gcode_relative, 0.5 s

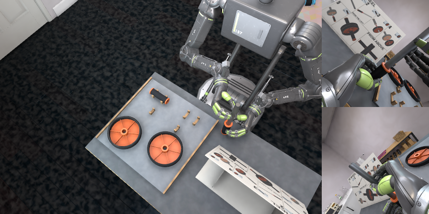R 475 152 214, 30 95 -3, 95 -30 7, 13, tips 15 32 124, 21 61 125, 3 60 124, -12 59 121, -28 58 109. L 474 157 67, 70 -70 -14, -71 -70 -1, 26, tips 16 -26 124, 21 -66 125, 5 -67 125, -12 -66 122, -28 -63 109. Base. Camera 941 250 1156, -30 -34 -89, -62 78 -8

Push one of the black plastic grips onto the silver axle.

T1 G91 G1 X-0.3 Y0.5 Z-13.1 A0.0 B0.0 C0.0 S0.0
T2 G91 G1 X0.0 Y0.0 Z0.0 A0.0 B0.0 C0.0 S11.1
